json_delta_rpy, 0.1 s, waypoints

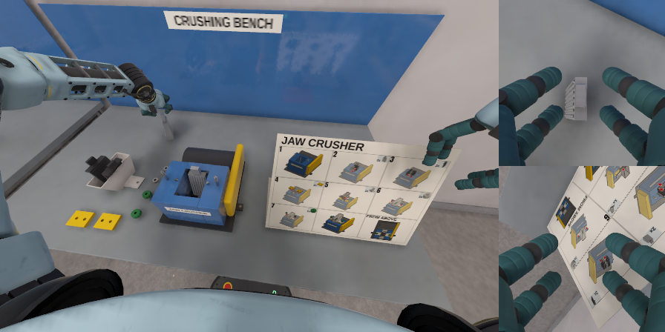R 331 -332 314, 0 -1 -100, 87 49 0, 36, tips 19 -26 131, 19 26 131, -19 26 131, -19 -26 131. L 682 421 153, 57 28 -77, 44 -90 0, 31, tips 19 24 131, 19 -24 131, -19 -24 131, -19 24 131. Camera 128 6 544, 60 5 -80, 9 -100 0

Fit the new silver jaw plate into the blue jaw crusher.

{"right": {"position": {"x": 0.2, "y": -0.2, "z": 0.7}, "thumb": {"thumb_x": 0.0, "thumb_y": 0.0, "thumb_z": 0.7}, "index": {"index_x": 0.0, "index_y": -0.1, "index_z": 0.0}, "middle": {"middle_x": 0.0, "middle_y": 0.3, "middle_z": 0.1}, "ring": {"ring_x": 0.0, "ring_y": 0.5, "ring_z": 0.2}}, "left": {"position": {"x": 3.7, "y": 2.4, "z": -3.9}, "index": {"index_x": 0.0, "index_y": -0.1, "index_z": -0.1}, "middle": {"middle_x": 0.0, "middle_y": -0.1, "middle_z": -0.1}, "ring": {"ring_x": 0.0, "ring_y": 0.1, "ring_z": -0.1}}}
